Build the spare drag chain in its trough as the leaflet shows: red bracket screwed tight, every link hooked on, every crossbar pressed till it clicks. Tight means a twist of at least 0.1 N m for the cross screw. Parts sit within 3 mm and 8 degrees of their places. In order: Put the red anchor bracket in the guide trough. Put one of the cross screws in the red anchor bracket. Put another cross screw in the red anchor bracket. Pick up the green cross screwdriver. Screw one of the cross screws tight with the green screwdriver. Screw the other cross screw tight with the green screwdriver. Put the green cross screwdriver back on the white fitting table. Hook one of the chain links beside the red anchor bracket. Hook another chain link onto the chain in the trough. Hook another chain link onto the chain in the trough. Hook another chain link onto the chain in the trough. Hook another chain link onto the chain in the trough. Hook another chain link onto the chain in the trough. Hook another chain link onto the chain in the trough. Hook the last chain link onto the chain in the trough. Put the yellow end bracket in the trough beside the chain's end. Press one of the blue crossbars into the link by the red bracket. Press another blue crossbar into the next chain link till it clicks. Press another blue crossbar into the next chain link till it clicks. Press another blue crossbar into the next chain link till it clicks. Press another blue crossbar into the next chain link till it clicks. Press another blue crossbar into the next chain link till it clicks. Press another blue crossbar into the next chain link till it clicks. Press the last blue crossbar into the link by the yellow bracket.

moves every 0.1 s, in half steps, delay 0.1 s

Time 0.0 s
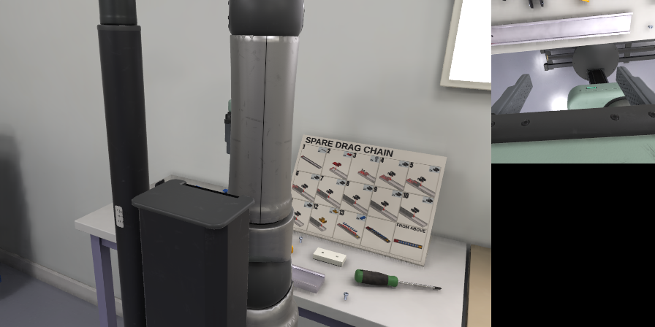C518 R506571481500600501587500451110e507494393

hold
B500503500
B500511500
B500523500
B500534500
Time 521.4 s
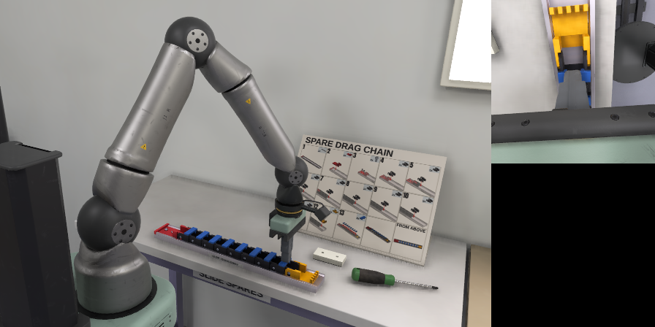C518 R529637476501600500450501414000e474507464

hold
hold
R500486500
R500466500500500500525
R499440502
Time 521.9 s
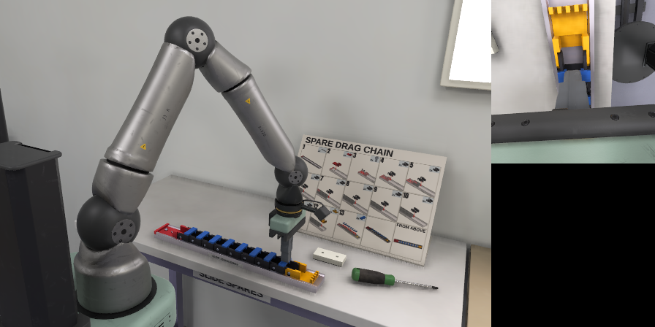C518 R529634477501600500450500414000e471506463

R496424507500500500540
R493418512500500500540
R491418516499500502540
R486420520499500502540
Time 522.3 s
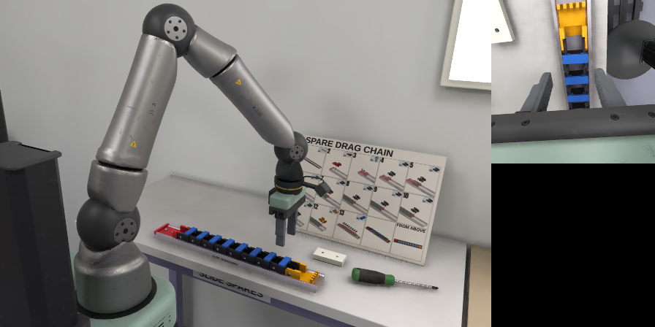C518 R527618478501600500450501414079e461500455

R485426522500500500530
R487448518
R492468514
R495482509
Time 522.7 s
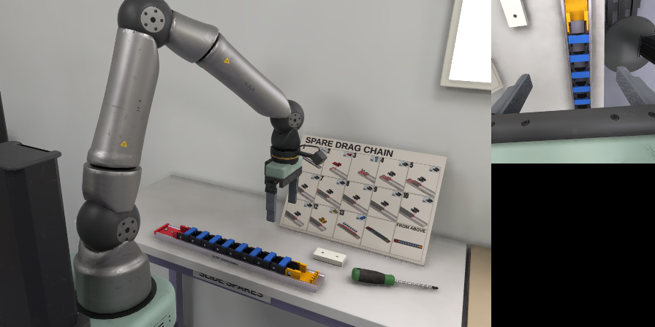C518 R525604483501600500450501414110e455497450

R495488504
R496492503
R498494503
hold
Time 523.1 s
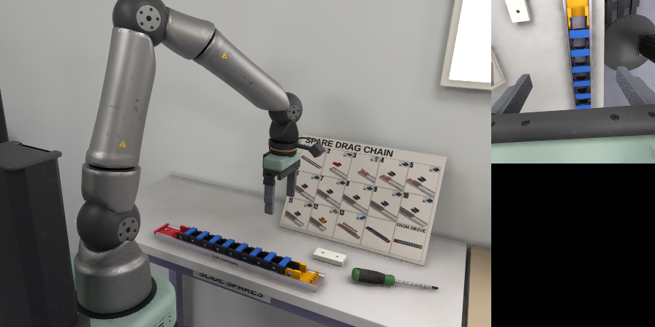C518 R524601483501600500450500414110e454497449

hold
R500500500
hold
hold
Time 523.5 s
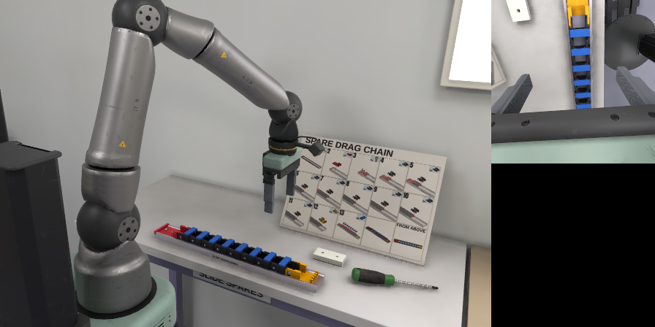C518 R524601484501600500450500414110e454497449

hold
hold
hold
hold
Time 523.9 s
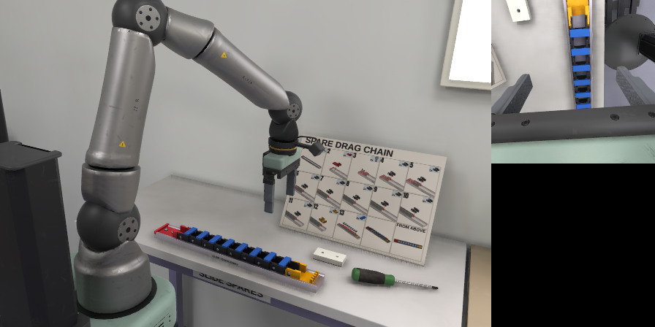C518 R524601484501600500450500414110e454497449

done
